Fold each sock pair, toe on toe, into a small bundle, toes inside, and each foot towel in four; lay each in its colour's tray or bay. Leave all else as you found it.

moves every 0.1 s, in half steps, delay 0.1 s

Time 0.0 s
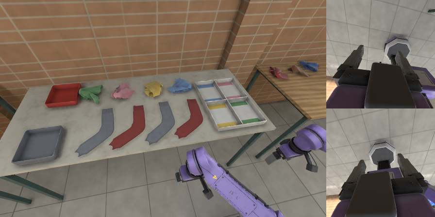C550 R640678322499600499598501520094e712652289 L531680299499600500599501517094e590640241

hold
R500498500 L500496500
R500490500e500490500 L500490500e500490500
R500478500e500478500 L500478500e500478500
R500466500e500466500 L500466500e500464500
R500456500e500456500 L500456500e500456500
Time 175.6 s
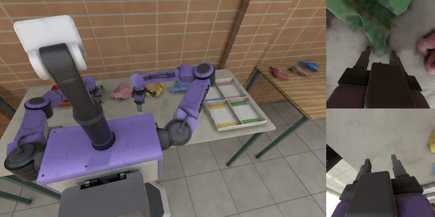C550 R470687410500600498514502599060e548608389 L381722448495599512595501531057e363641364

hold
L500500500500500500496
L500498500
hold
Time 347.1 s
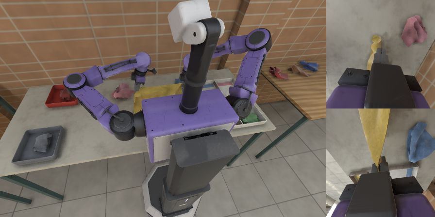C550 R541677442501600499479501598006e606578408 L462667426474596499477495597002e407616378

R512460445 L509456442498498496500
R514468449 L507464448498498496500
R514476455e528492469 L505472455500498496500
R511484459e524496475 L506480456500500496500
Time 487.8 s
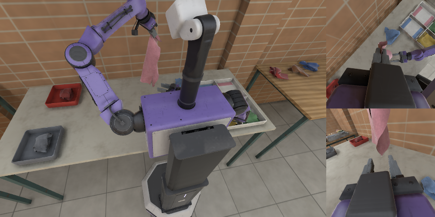C550 R498682453413515546547500588044e623684396 L489601472532581550568517429006e423586383

hold
hold
hold
hold
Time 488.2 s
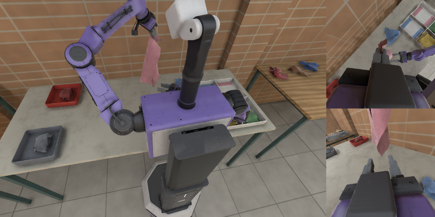C550 R498682453413515546547500588044e623684396 L489601472532581550568517429006e423586383

hold
hold
hold
hold
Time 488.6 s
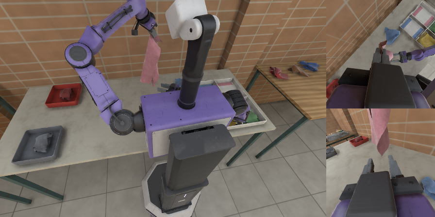C550 R498682453413515546547500588044e623684396 L489601472532581549568517429006e423586383

hold
hold
hold
hold
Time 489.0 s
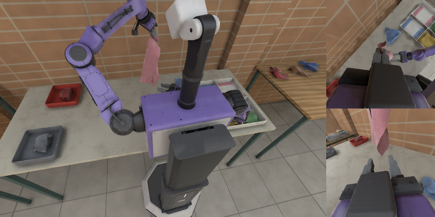C550 R498682453413515546547500588044e623684396 L489601472531581550568517429006e423586383

hold
hold
hold
hold
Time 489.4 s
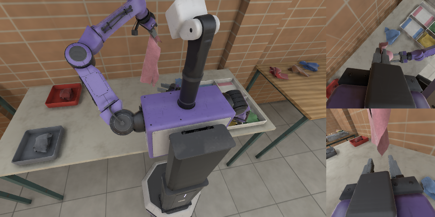C550 R498682453413515546547500588044e623684396 L489602472531581550569517429006e423586383

hold
hold
hold
hold
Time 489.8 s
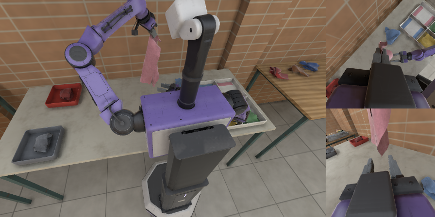C550 R498682453413515546547500588044e623684396 L489602472531581550569517429006e423586383

hold
hold
hold
hold
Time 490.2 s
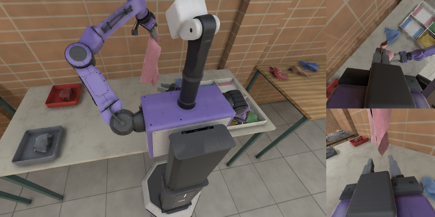C550 R498682453413515546547500588044e623684396 L489601472532581550568517429006e423586383

hold
hold
hold
hold
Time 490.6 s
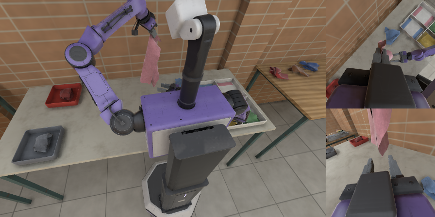C550 R498682453413515546547500588044e623684396 L489601472532581550568517429006e423586383

hold
hold
hold
hold
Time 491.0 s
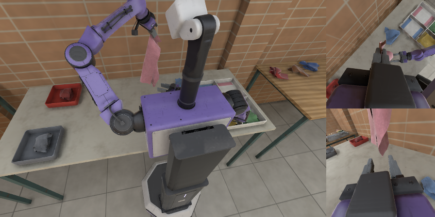C550 R498682453413515546547500588044e623684396 L489602472532581550568517429006e423586383

hold
hold
hold
hold
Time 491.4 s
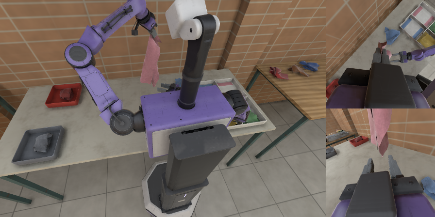C550 R498682453413515546547500588044e623684396 L489601472532581550568517429006e423586383

hold
hold
hold
hold
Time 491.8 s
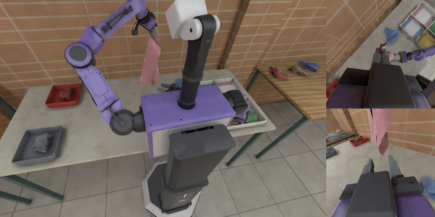C550 R498682453413515546547500588044e623684396 L489601472532581550568517429006e423586383

hold
hold
hold
hold
